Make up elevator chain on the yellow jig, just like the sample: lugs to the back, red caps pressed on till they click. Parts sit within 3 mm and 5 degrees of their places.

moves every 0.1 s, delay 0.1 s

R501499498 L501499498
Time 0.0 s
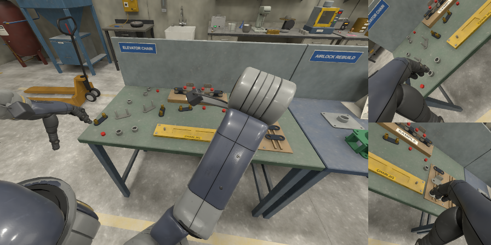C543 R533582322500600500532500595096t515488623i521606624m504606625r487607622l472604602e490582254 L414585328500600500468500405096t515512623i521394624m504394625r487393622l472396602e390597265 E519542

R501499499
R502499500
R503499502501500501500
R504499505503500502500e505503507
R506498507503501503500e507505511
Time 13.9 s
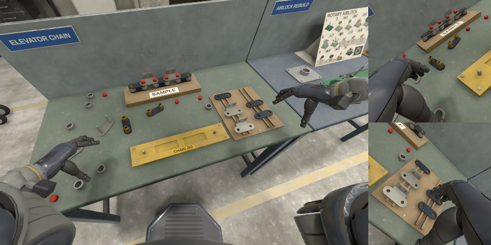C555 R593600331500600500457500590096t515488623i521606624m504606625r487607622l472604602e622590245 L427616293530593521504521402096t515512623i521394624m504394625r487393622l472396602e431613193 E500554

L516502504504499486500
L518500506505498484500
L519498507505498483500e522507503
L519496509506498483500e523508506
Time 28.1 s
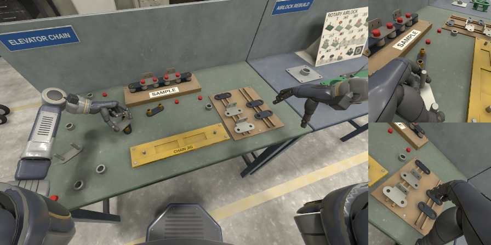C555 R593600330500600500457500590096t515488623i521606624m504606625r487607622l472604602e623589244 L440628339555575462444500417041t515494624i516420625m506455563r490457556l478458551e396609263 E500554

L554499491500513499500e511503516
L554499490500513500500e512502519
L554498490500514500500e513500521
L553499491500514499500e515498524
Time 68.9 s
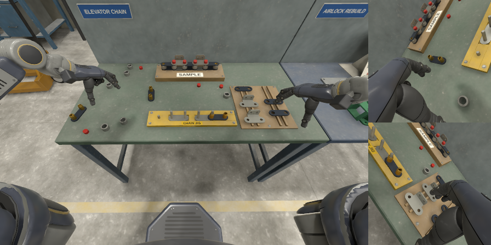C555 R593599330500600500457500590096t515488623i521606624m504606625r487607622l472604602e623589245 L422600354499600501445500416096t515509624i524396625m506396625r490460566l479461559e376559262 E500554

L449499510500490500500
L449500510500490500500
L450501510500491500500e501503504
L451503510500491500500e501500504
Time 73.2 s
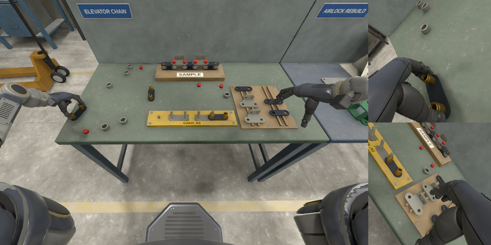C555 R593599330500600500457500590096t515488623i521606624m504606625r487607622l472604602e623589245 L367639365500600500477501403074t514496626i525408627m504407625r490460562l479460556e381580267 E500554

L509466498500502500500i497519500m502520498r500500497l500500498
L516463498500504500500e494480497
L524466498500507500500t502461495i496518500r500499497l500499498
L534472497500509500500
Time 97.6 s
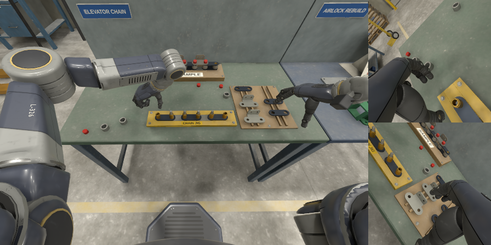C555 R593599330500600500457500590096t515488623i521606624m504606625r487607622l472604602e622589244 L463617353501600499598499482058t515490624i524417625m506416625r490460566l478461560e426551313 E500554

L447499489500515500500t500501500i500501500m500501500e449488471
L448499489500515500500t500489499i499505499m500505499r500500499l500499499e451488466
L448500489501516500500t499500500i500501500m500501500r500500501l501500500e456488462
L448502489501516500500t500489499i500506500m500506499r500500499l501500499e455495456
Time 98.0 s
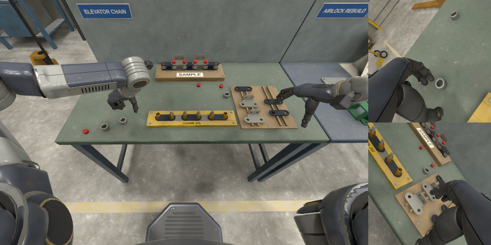C555 R593599330500600500457500590096t515488623i521606624m504606625r487607622l472604602e622589244 L437617349501600499590499456045t515482624i523423625m506422625r490460565l478461559e399543296 E500554

L448504488500515500500t500503500i500498500m500499500r500500501l500500501e457508453
L451508489500514500500
L455514491501513500500i500497500
L464520493501510500500
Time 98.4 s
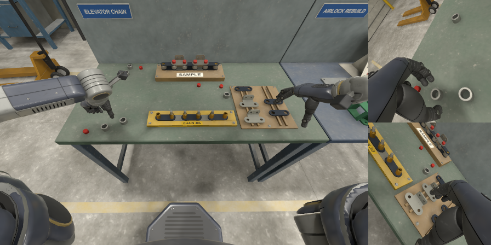C555 R593599330500600500457500590096t515488623i521606624m504606625r487607622l472604602e623589245 L416621345500600499578499437048t515484624i523421625m506422625r490460566l478461560e383546275 E500554

L476524494500507500500
L486523496500504500500e495509491
L494518498
L498510499
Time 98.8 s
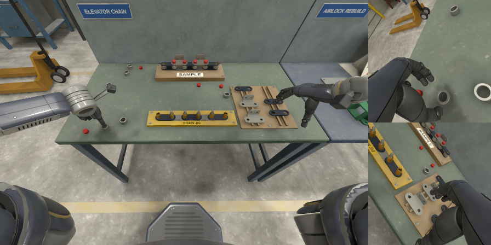C555 R593599330500600500457500590096t515488623i521606624m504606625r487607622l472604602e623589245 L409630343501600499573499432049t515485624i523421625m506422625r490460566l478461560e379550269 E500554

L500504499
hold
hold
L500505500
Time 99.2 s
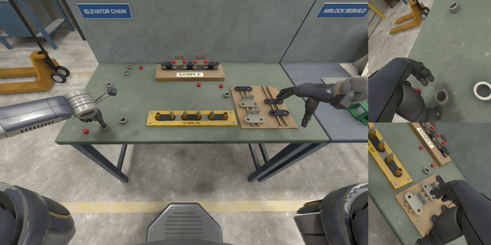C555 R593599330500600500457500590096t515488623i521606624m504606625r487607622l472604602e623589245 L409632343501600499573499432049t515485624i523421625m506422625r490460566l478461560e379551269 E500554

L499512500501501501500
L499518500
L499521500
L500519499e502509506
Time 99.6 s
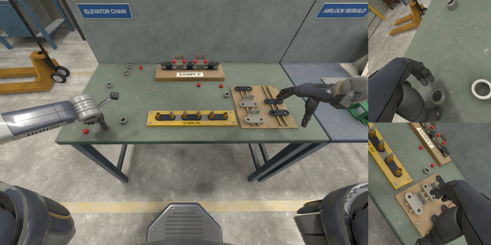C555 R593599330500600500457500590096t515488623i521606624m504606625r487607622l472604602e623589245 L409638343500600500573500431049t515485624i523421625m506422625r490460566l478461560e379555270 E500554

L500512499e502505505
L500506499
hold
hold
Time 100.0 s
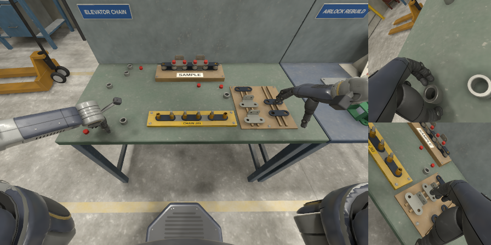C555 R593600330500600500457500590096t515488623i521606624m504606625r487607622l472604602e622590245 L408643343500600500573500431049t515485624i523421625m506422625r490460566l478461560e380559272 E500554

hold
Lt500495500i500505500m500504500
hold
Lt500495500i500505500m500504500
Lt500496500i500504500m500504500
Lt500497500i500504500m500504500
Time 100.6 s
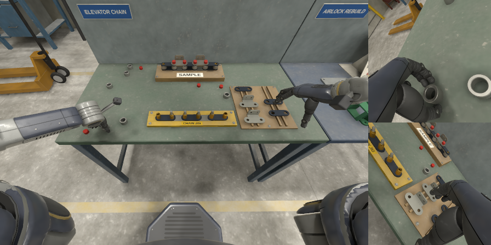C555 R593600330500600500457500590096t515488623i521606624m504606625r487607622l472604602e622590245 L408643343500600500573500431040t515481624i523426625m506425625r490460566l478461560e380559272 E500554

Lt500497500i500504500m500504500
Lt500497500i500504500m500504500
Lt500497500i500504500m500504500
Lt500497500i500504500m500504500
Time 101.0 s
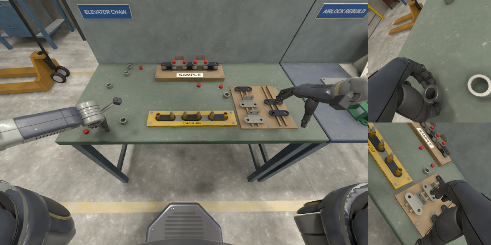C555 R593600330500600500457500590096t515488623i521606624m504606625r487607622l472604602e622590245 L408643343500600500573500431032t515477624i523431625m506430625r490460566l478461560e380559272 E500554

Lt500501500i500499500m500504500
Lt500497500i500502500m500501500
Lt501486497i499506498m500504498r500500498l501500498
Lt501480495i499509498m500506497r500500497
Lt501485496i499507498m500506498l501500497
L500496499t501484496i499508498m500507498r500500497l501500497
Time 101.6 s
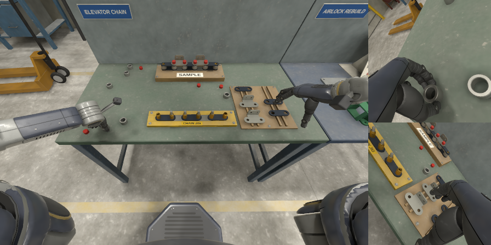C555 R593600330500600500457500590096t515488623i521606624m504606625r487607622l472604602e622590245 L408643343500600500573500431027t515475624i524433625m506433625r490460565l479461558e380559272 E500554

L500490499t502484496i499509498r500500497
L503482500500501500500m499508497r500500497l501500498
L508476501500502500500t502483495r500500497l500500498
L516474503500504500500t502481495i498510497m499509497l500500498e503485505
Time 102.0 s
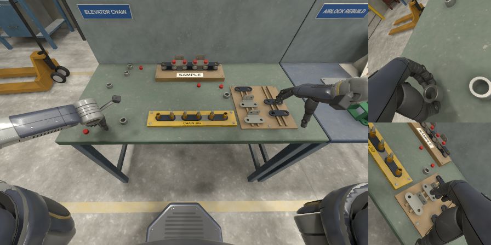C555 R593600330500600500457500590096t515488623i521606624m504606625r487607622l472604602e623590245 L409639343500600500572500431026t515474624i524433625m506433625r490460561l479461555e380557271 E500554

L525475505500506500500t502479494i498511497r500499497l500500498e507485512
L534479507500508500500t502477493i498512496m500510496l500499498e510490518
L542485508500510500500e512495523
L547491509500511500500r499499498l500499499e516499528
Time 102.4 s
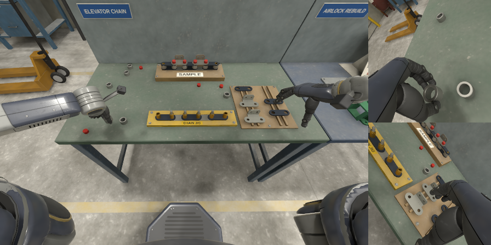C555 R593599330500600500457500590096t515488623i521606624m504606625r487607622l472604602e623589245 L419628346500600500566500425026t515474624i523433625m505434625r490459558l479460553e382550275 E500554

L549495510500512500500e520502531
L549497510500512500500e521503530
L549499510500512499500r500498499l500499499e523504529
L549500510500512499500e526506529
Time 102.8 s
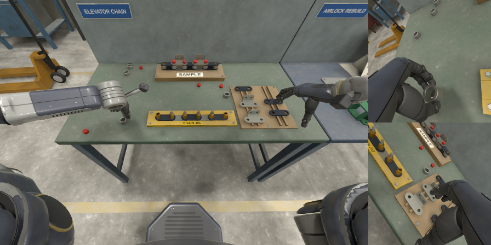C555 R593599330500600500457500590096t515488623i521606624m504606625r487607622l472604602e623589245 L441626350499600500552500415026t515474624i523433625m506434624r490459557l478459552e390551288 E500554

L548501509501512500500e528506528
L544502508501511500500e526505524
L537503507500509500500e523508519
L528504505500507499500e519507514
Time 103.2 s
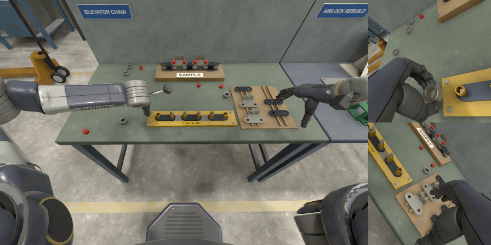C555 R593600330500600500457500590096t515488623i521606624m504606625r487607622l472604602e622590244 L461627355499600500536500407026t515474624i523433625m506434624r490457556l478458551e401553300 E500554

L517506503500504499500
L507504501501502500500
L502502499
hold
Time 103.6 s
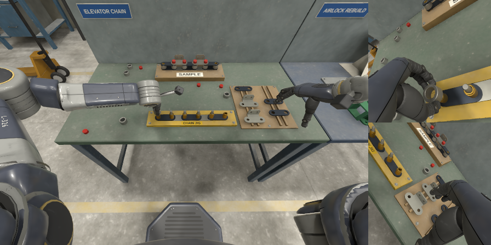C555 R593599330500600500457500590096t515488623i521606624m504606625r487607622l472604602e622589245 L470629357500600500529500404026t515474624i523433625m506434624r490457556l478458551e407555304 E500554

hold
hold
L498500499500500499500
L498502498500500498500
L498505498
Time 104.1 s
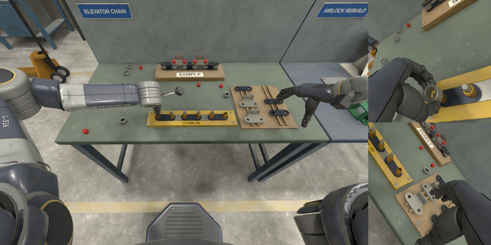C555 R593599330500600500457500590096t515488623i521606624m504606625r487607622l472604602e622589245 L470629357500600500529500404026t515474624i523433625m506434624r490457556l478458551e407555304 E500554

L499509499
L499513499
L499515499
L499512499
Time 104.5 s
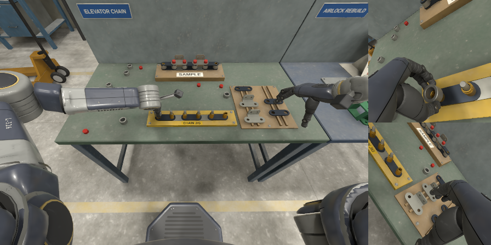C555 R593599330500600500457500590096t515488623i521606624m504606625r487607622l472604602e622589245 L470633357501600500529500404026t515474624i523433625m506434624r490457556l478458551e406558304 E500554

L500508499e503502502
L500504499
hold
L499500499
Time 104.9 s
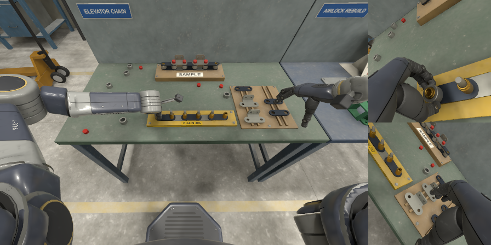C555 R593599330500600500457500590096t515488623i521606624m504606625r487607622l472604602e622589245 L470638357501600500529500404026t515474624i523433625m506434624r490457556l478458551e407560305 E500554

hold
Lt501482495i499509498m500507498
Lt500494498i500503499m500502499
Lt500501500i500499500m500499500
Lt500502500i500498500m500498500
Lt500503500i500497500m500497500
Lt500504500i500496500m500496500
Lt500509500i500491500m500491500r500502504l500501504
Lt500507500m500492500r500501504l500501503
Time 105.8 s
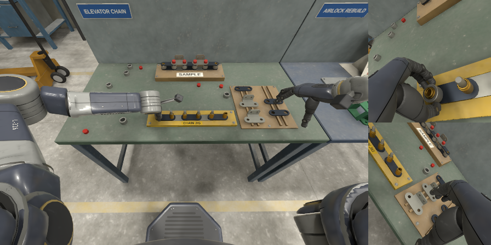C555 R593599330500600500457500590096t515488623i521606624m504606625r487607622l472604602e622589245 L470638357501600500529500404033t515478624i524430625m506430625r490457556l478458551e407560305 E500554

Li500494500r500502507l501502506
Lm501497500l500501503
Lr500500503l500500503
Lr500500502l500500502
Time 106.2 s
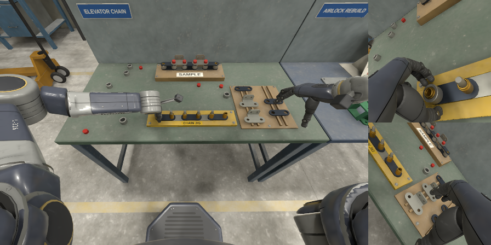C555 R593599330500600500457500590096t515488623i521606624m504606625r487607622l472604602e622589245 L470638357501600500529500404048t515485624i524422625m506422625r490459563l478461557e407560305 E500554

Lr500500502l501501502
Ll501501502
L499499499r500500502
L498494499
L497488499500501500500
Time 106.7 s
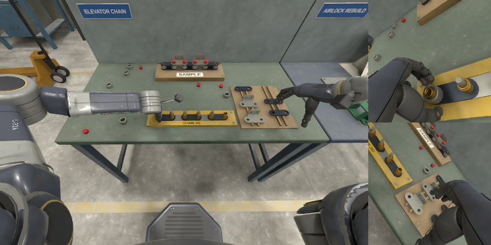C555 R593599330500600500457500590096t515488623i521606624m504606625r487607622l472604602e622589245 L470638357501600500529500404049t515485624i524421625m507421625r490459566l479461559e407560304 E500554

L490485498500502500500
L482484497500503500500
L472486496500505500500e476486480
L463489495500506500500e472485474
